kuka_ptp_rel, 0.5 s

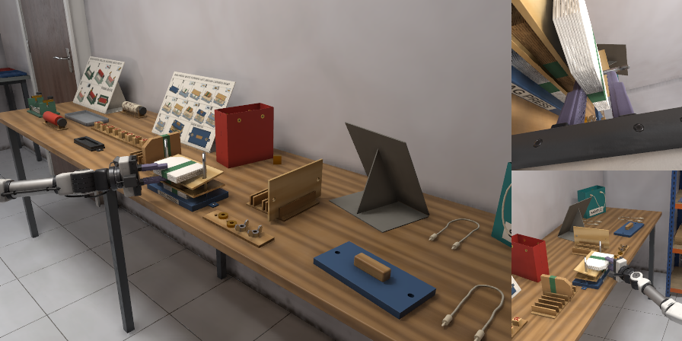R joints -75 62 107 126 18 -7 16, 738 -149 93, 67 -74 4, -4 1 100, 27. Torso joints 556. Base. Camera -130 -950 550, 81 46 -37, 49 -87 -1

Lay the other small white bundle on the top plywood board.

PTP_REL {A1 0.22, A2 5.59, A3 2.52, A4 9.52, A5 -4.12, A6 -19.45, A7 -1.31}
GRIP(36.6)
